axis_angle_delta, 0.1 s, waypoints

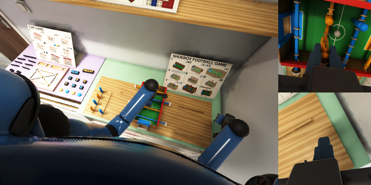R 429 -383 196, 47 -16 -87, -31 -95 1, 0. L 433 52 150, -1 1 -100, 100 -2 -1, 17. Base. Camera 93 17 923, 46 13 -88, 28 -96 0

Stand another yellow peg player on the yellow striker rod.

right position: 0.0 0.1 0.0; rotation: 0.39 0.57 0.72 0.6; gripper: 0.0
left position: 0.1 -0.1 -0.4; rotation: -0.30 -0.28 0.91 0.4; gripper: 0.0
base: 0.0 0.1 0.0
